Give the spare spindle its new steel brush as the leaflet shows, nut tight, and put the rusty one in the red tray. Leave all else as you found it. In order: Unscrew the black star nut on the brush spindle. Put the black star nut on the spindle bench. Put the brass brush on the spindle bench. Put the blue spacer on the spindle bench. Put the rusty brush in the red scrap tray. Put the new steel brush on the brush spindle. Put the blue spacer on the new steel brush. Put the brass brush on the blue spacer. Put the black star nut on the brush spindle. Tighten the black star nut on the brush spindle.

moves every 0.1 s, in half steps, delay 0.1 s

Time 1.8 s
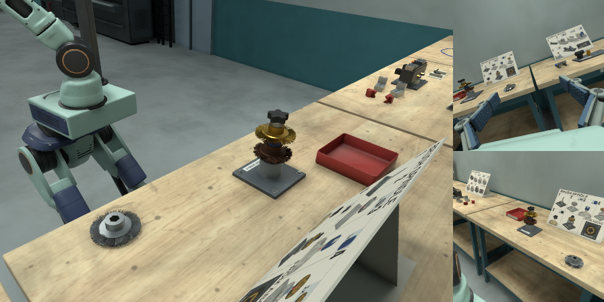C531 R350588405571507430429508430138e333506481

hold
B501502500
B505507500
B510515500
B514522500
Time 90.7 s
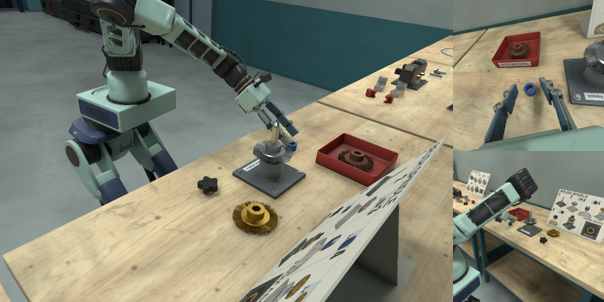C531 R552613466571561465455500411058e441524447

R511522496500500500460
R505512496500500500460
R502506499500500500460
R500502500500500500460e498506494
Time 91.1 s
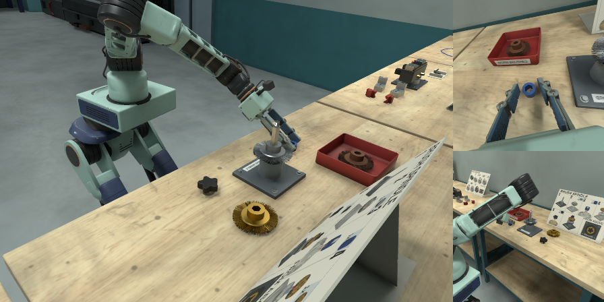C531 R554618465571561465455500411042e444529445

R500500500500500500465
hold
hold
hold
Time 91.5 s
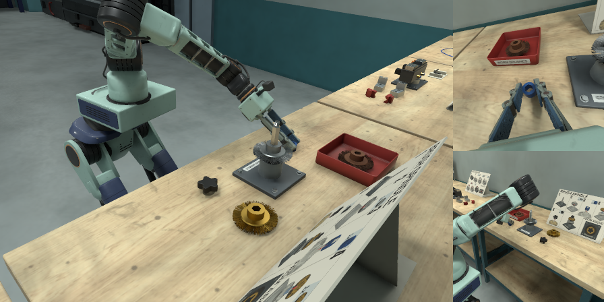C531 R554618465571561465455500411030e444529445

hold
R498488501
R498474501
R497452497
R497432491501502502500e462446526
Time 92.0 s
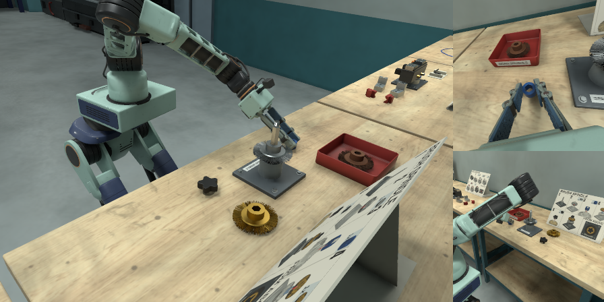C531 R553615465571561465455500411030e443527446

R491414480500504500500e449438535
R483410470500506500500e440436540
R477414459500508500500e434442542
R474422448500510500500e435454539
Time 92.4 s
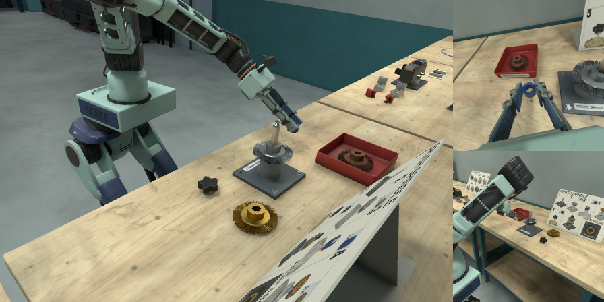C531 R551598461569562463453500412030e432514454

R467434435499512498500
R463444428499512498500
R458450421500514500500e443482524
R456456420498516501500e449490518
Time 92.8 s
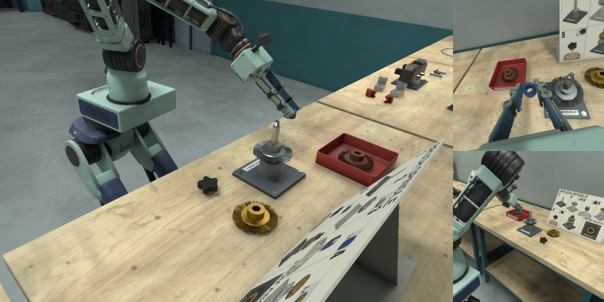C531 R544582447566561458446501416030e418505461

R459466423498514501500
R465474434500512500500
R478486455500508500500
R487498475498506501500
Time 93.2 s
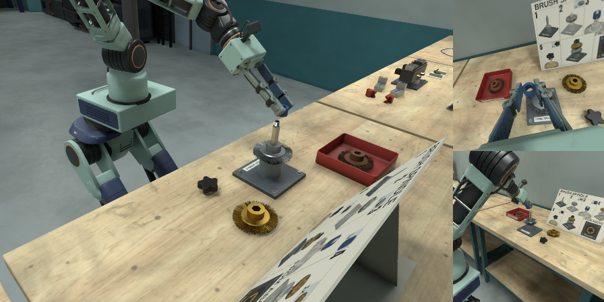C531 R534575431562562451438501422030e408504465

R494504487
hold
R500500500
hold
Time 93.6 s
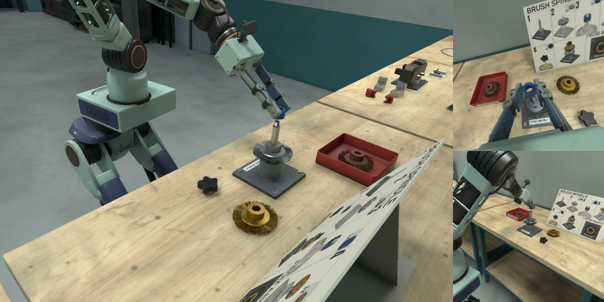C531 R532575428560562449436500424030e407504465

R500500500
R500510500
R500520500500498500500
R500526500
R500530500e504514482
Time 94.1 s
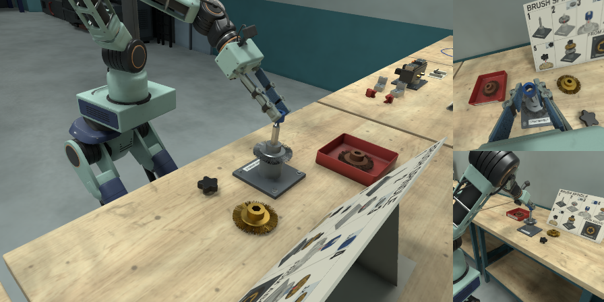C531 R532577428560562450436500423030e408504464

R500532500
R500532500
R500540500
R500548500
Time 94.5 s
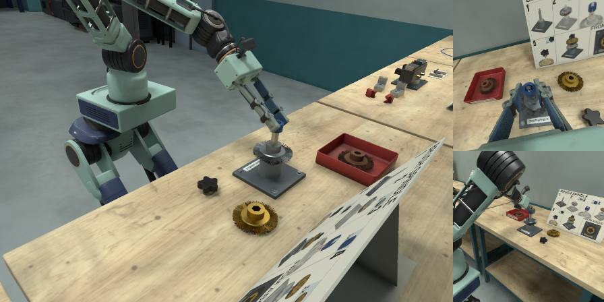C531 R533584428561562450436500423030e409507460

R500542500
R498528501
R500516500
R500510500
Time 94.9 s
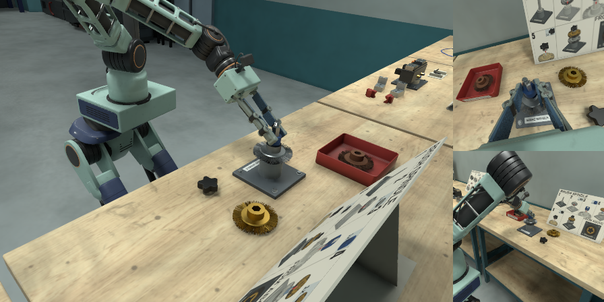C531 R532593428561561449436500423030e411511456

hold
hold
R500504500502500499528
hold
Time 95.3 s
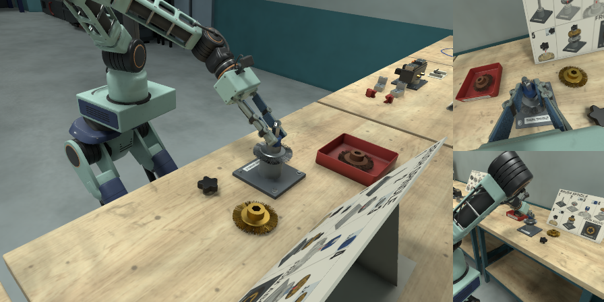C531 R533593428561561449436500423030e412512455

R500504500501500502500
hold
hold
hold
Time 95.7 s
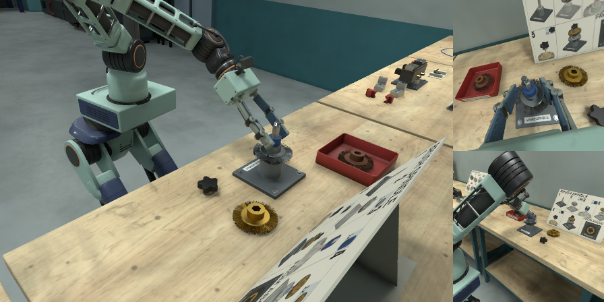C531 R533593428561562450436500423058e412512455

R498498501e494504496
R493492505
R485486512
R472474522
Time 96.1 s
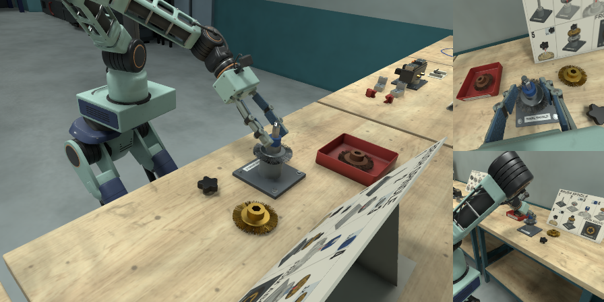C531 R531592429561562450436500423058e411512455

R456468526500500500506
R437482501500506500500
R427504466499512498500e440504516
R433520441499514498500e448520497
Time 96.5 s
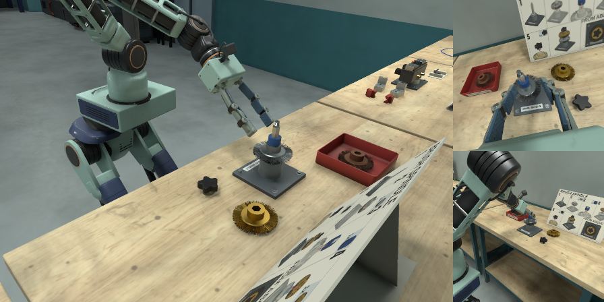C531 R522587432560561448435500424064e402507463

R447532427500516500500e470528481
R472538419498518501500e497532467
R491538414497518499500e518536456
R509536415497518499500e534538450
